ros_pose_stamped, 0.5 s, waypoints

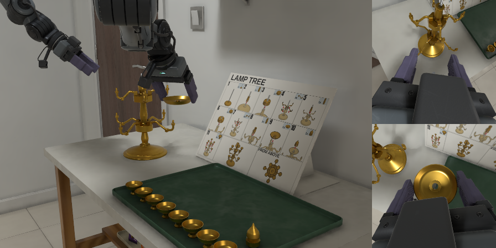R 324 -68 240, 56 17 -81, 29 -96 0, 84. L 315 313 289, 48 -60 -64, -79 -62 0, 60. Base. Camera -497 -855 450, 71 66 -25, 67 -74 -2
right_pose: {position: {x: 0.3240, y: -0.0679, z: 0.2405}, orientation: {x: -0.941, y: -0.141, z: -0.304, w: 0.046}}
right_gripper: {position: 0.0836}
left_pose: {position: {x: 0.3153, y: 0.3134, z: 0.2890}, orientation: {x: 0.816, y: -0.396, z: 0.380, w: 0.183}}
left_gripper: {position: 0.0601}
base: {forward: 0.0000, left: 0.0000, turn_left: 0.000}

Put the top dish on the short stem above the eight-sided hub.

right_pose: {position: {x: 0.3868, y: 0.1109, z: 0.3069}, orientation: {x: -0.876, y: -0.370, z: -0.284, w: 0.119}}
right_gripper: {position: 0.0736}
left_pose: {position: {x: 0.3155, y: 0.3131, z: 0.2891}, orientation: {x: 0.815, y: -0.396, z: 0.380, w: 0.183}}
